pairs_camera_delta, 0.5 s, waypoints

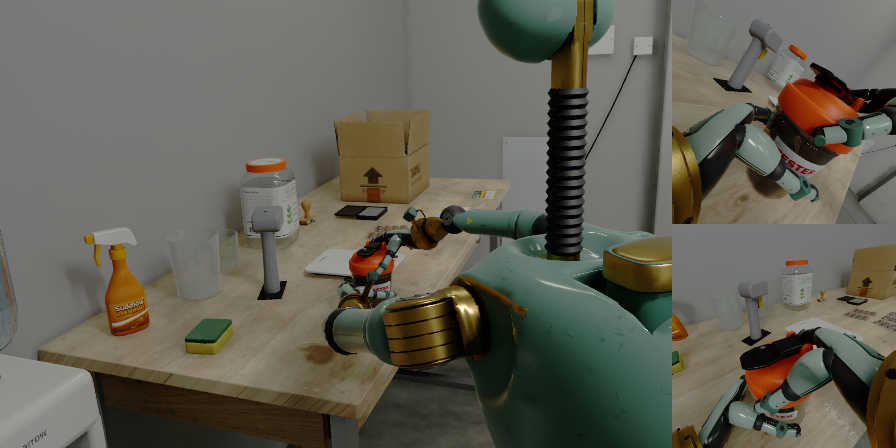R 75 82 1348, -69 72 5, -24 -29 93, 81, tips 12 -5 104, 17 97 99, 3 96 102. L 76 136 1374, 67 -8 74, 74 14 -66, 81, tips 13 15 101, 18 -95 101, 3 -94 102. Camera 575, -7 -96 -28

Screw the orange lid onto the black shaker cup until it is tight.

R: position x=+1 y=+6 z=+0 rotation rx=-0.1 ry=+0.0 rz=+0.0 grip=-7 thumb thumb_x=+0 thumb_y=+29 thumb_z=+2 index index_x=-1 index_y=-16 index_z=+5 middle middle_x=+1 middle_y=-17 middle_z=+3 | L: position x=+1 y=+0 z=-1 thumb thumb_x=+0 thumb_y=+0 thumb_z=+0 index index_x=+0 index_y=+0 index_z=+0 middle middle_x=+0 middle_y=+0 middle_z=+0
